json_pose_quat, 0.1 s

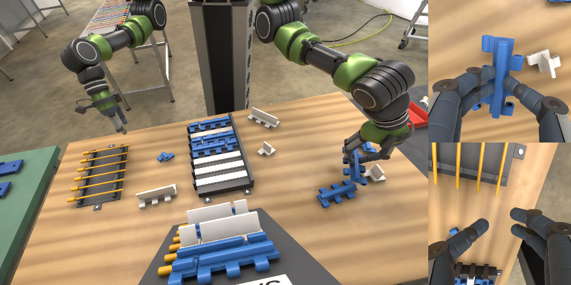R 458 -182 122, -6 -7 -100, -68 -73 9, 27, tips 0 -22 145, 12 21 146, -12 21 146. L 359 550 89, 0 -8 -100, 0 100 -8, 6, tips 0 12 144, 12 -12 146, -12 -12 146. Base. Camera 778 328 576, -57 -29 -77, -35 93 -10
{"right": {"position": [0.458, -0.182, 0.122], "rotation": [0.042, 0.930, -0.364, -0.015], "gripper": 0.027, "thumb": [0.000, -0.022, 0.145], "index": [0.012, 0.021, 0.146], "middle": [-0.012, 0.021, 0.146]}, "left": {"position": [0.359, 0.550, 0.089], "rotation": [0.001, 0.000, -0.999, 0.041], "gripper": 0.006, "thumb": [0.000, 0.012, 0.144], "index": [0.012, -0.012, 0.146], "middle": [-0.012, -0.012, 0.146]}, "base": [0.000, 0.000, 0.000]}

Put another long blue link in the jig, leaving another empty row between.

{"right": {"position": [0.457, -0.182, 0.123], "gripper": 0.026}, "left": {"position": [0.380, 0.479, 0.088], "rotation": [0.005, -0.095, -0.995, 0.043], "gripper": 0.000, "thumb": [0.000, -0.007, 0.135], "index": [0.012, 0.004, 0.139], "middle": [-0.012, 0.004, 0.139]}}
